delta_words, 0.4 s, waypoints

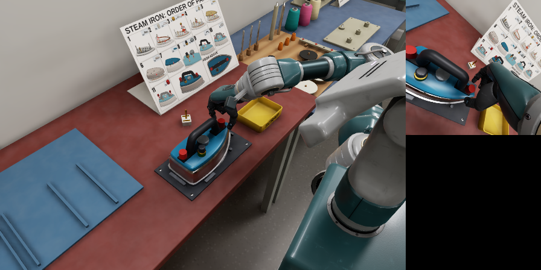R 55 604 631, 0 100 0, -75 0 67, 26, tips 15 18 124, 15 75 126, 6 43 75, -10 41 66, -21 39 59. Base. Camera 707, 0 72 69, 100 0 0

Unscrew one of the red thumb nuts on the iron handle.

R left 1 near 1t500500500i500500500m500500500r500500500l499500500 B500500500
